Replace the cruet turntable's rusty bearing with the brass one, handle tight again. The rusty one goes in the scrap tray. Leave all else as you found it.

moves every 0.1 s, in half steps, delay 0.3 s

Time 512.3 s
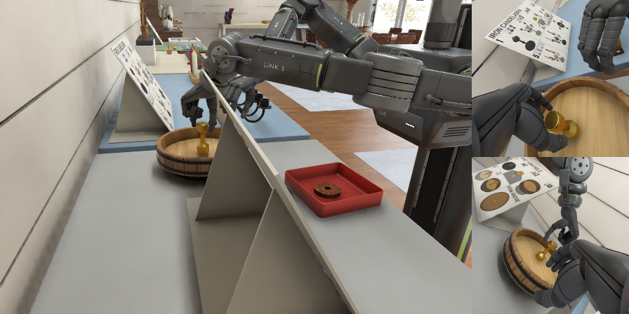C524 R500564468479594473442466426040t513513605i518565605m504565605r490565602l477568592e554497556 L480565441500600500578501438029t512489605i513432606m505464562r492466554l482467550e565528396

L502498498500422502500
L502496500500414502500
L504496500502410502500e500452542
L504496500502412502500
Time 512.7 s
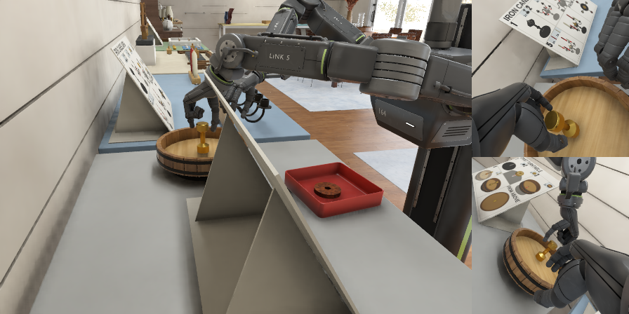C524 R500564468479594473442466426040t513513605i518565605m504565605r490565602l477568592e554497556 L480565441500600500595500468029t512489605i513432606m505464562r492467555l482467550e566521395

L502496500500416500500
L502496498500424500500
L502498500498436500500
L504500500498452502500
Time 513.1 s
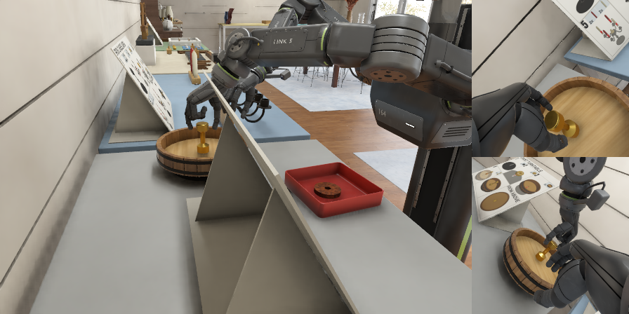C524 R500564468479594473442466426040t513513605i518565605m504565605r490565602l477568592e554497556 L480564441499600501599500516029t512489605i513432606m505464562r492467555l482467550e566514402

L504500500
L504498500500486500500
hold
hold
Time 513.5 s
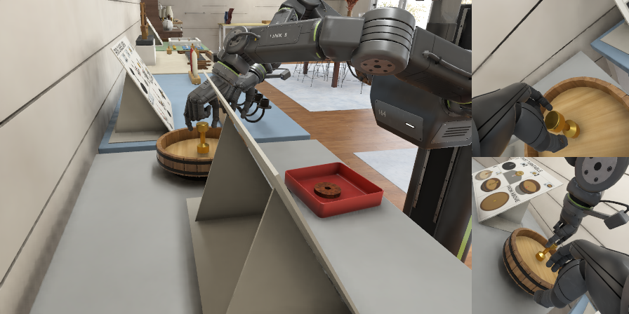C524 R500564468479594473442466426040t513513605i518565605m504565605r490565602l477568592e554497556 L480564441499600500589501545029t512489605i513432606m505464562r492467555l482467550e565513409

L502500498500500500500
hold
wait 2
L502500498
hold
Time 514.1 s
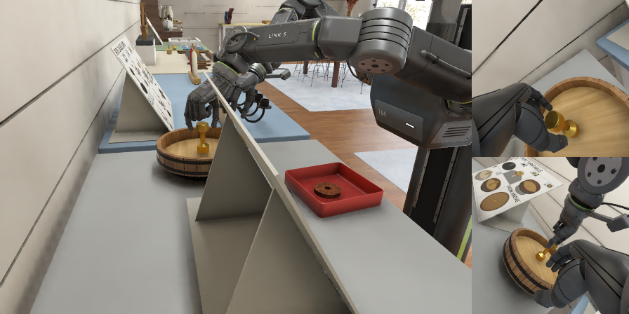C524 R500564468479594473442466426040t513513605i518565605m504565605r490565602l477568592e554497556 L480564441499600500588501547029t512489605i513432606m505464562r492467555l482467550e565514410

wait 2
Lt500495500i499504500
hold
Lt500495500i500505500
Lt500495500i500507500
Lt500496500i500507500
Lt500495500i500507500
